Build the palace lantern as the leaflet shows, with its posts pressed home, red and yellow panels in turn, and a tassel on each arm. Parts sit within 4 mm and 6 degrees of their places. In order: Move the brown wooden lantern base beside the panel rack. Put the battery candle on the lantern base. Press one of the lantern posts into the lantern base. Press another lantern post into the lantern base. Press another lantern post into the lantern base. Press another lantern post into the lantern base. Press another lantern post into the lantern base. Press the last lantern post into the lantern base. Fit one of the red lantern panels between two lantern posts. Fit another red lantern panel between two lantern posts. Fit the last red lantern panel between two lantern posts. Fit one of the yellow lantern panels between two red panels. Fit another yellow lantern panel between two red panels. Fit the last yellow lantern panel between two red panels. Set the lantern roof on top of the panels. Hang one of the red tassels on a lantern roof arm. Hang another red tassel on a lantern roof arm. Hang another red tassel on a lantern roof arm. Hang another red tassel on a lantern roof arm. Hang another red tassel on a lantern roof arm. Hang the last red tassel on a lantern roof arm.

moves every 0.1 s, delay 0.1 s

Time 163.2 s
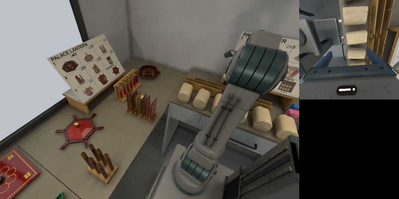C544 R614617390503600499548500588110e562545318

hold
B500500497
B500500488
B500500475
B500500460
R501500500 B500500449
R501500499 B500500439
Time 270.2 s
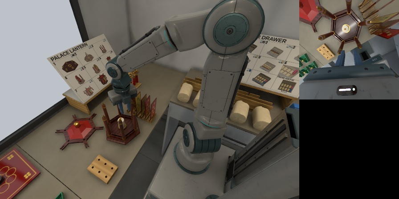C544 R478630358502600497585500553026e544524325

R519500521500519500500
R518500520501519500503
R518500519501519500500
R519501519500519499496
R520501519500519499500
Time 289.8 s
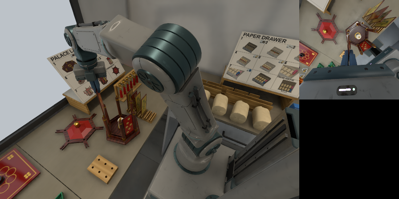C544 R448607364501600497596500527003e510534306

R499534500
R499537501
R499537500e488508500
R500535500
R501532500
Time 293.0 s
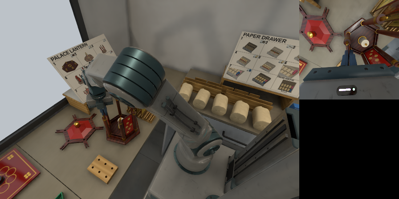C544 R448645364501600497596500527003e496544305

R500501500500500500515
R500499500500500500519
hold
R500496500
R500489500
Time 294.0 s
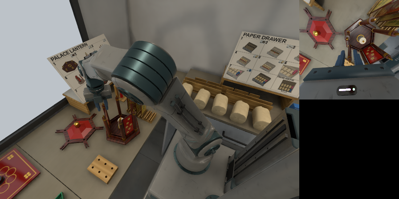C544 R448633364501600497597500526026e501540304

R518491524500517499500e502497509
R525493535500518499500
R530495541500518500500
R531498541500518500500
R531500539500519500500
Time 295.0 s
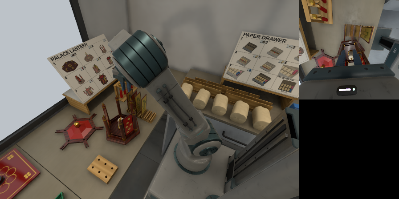C544 R474631397499600496594500465023e498541318

R519517522501511500500
R513518514500507500500
R506511507
R501504502
hold
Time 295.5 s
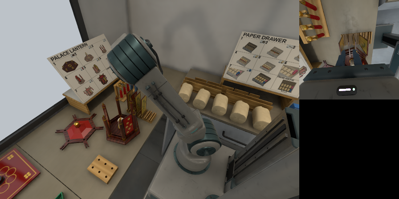C544 R481638405499600496588499452023e493545326

hold
hold
R499504500
R499509500
R498515501
R499517501e495505505
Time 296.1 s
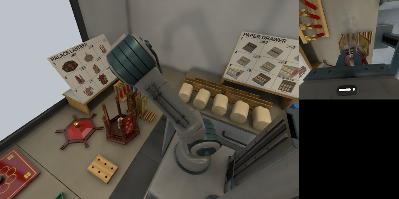C544 R481640405499600497588500452023e492545327

R499519500
R499518500
R499515500
R500511500
R501506500
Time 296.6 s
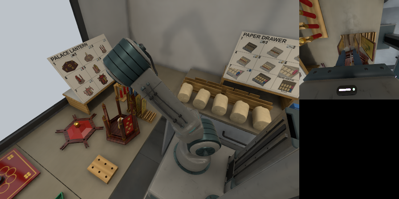C544 R480648405499600496588499452023e489549329

hold
hold
R499500500500500500489
hold
R499499500
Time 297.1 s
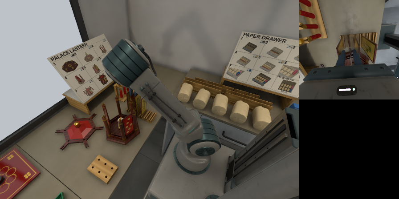C544 R480650405499600497588500452014e488549330

hold
hold
R500500500500500500495
R499500501
R499500501500500500495
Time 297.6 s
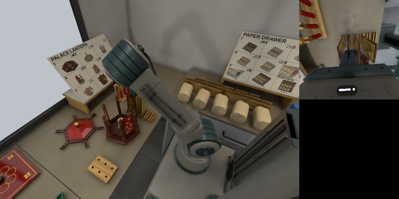C544 R480650405499600497588500452004e488549329

hold
hold
hold
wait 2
R499497500
R499493499
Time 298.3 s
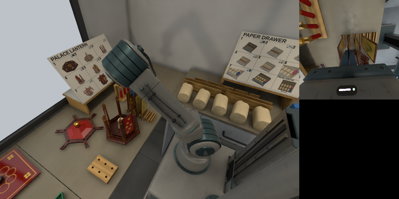C544 R480650405499600496588499452003e488550330

R500485499
R500478499
R501471500e513487493
R501465500
R500455501
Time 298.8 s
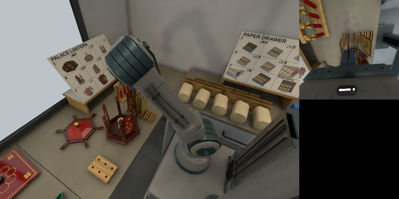C544 R480639405499600497588500452003e491546327

R499447500
R499444500
R499444500e519487495
R499444499500498500500
R499445497500495500500
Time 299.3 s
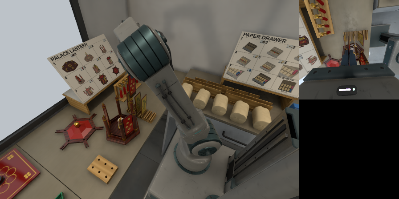C544 R479613405499600497588500452003e500539323

R498459495500491500500
R497476495500487500500
R497488495500483500500
R497492494500482500500
R497494493500481500500
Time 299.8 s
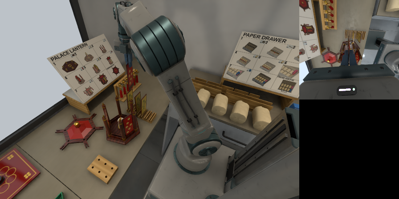C544 R479597403499600497596500472003e507535322

R496495493500481500500
R496496493500481500500e512494501
R496497493500481500500
R496498493500481500500
R496499493500481500500
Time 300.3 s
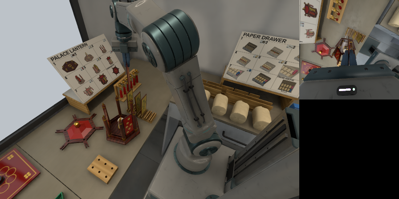C544 R477595400500600497600500505003e513532321

R496499493499481500500
R497500493500481500500
R497500493500482500500
R496500493500482500500e510496501
R496500494500481500500
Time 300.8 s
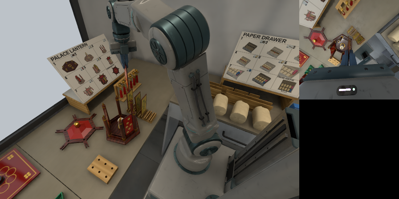C544 R476595396501600497593500537003e517530321

R496500494500481500500
R497501493500481500500
R496501493500481500500
R496501493500481500500
R496501493500481500500
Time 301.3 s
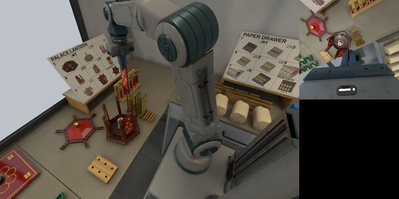C544 R474595394502600498575500566003e521529321

R497501493500481500500
R497502493500481500500e508498502
R496502493500482500500
R496503493500482500500
R496503492500481500500
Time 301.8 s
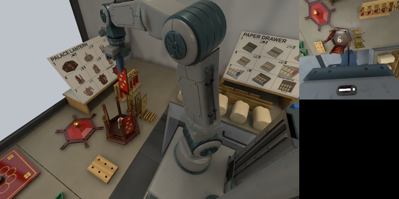C544 R472596391503600499549500587003e524528322

R496503492500482500500e500499496
R497503494500485500500
R498503496500489500500
R499502498
hold
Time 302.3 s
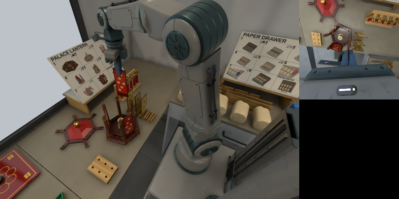C544 R470598388503600500525500597003e525527321

hold
hold
hold
R500504502
R500509503500499500500
R500513502
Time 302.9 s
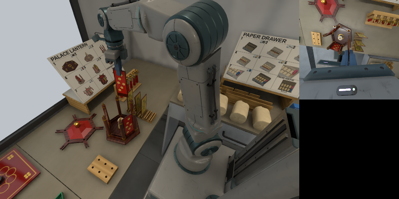C544 R470599388503600499525500597003e524528321

R501515501
R501517500
R500520500
R500526500
R500531500e491504501
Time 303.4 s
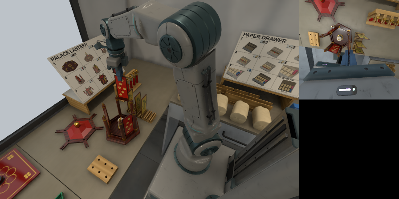C544 R470608389503600499524500597003e521528320

R500537499
R500541499e479509496
R500542499
R499539500
R501531501
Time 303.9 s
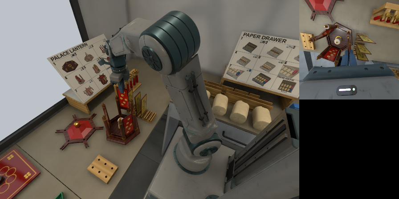C544 R470627388503600499524500597003e513532319

R502525501
R501519500
R500514500e489506499
R500507500
hold
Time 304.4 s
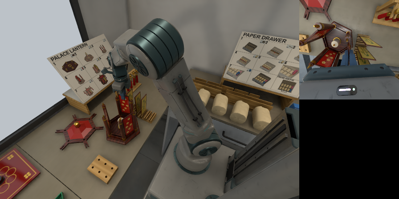C544 R470638389503600499524500597003e506536320

R500500500
hold
R500500500
hold
R500501499
R500502499
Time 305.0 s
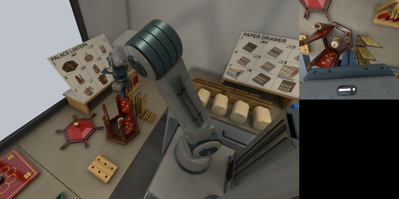C544 R470638389503600500524500597003e505536320

R500503500
R500504500
R500504501
R500504500
R501504500e494503498
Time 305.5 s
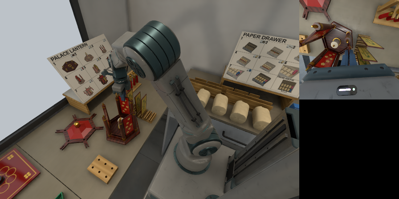C544 R470640389503600500524500597003e504537320

R501504500
hold
hold
hold
R499501500
R499503500
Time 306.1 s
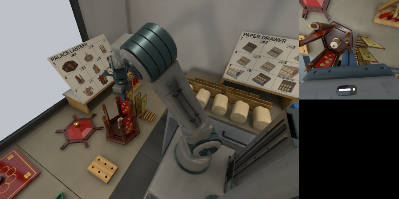C544 R470642389503600499524500597003e502537319

R500506500
R500507500
R501507501
R501506501
R501505501
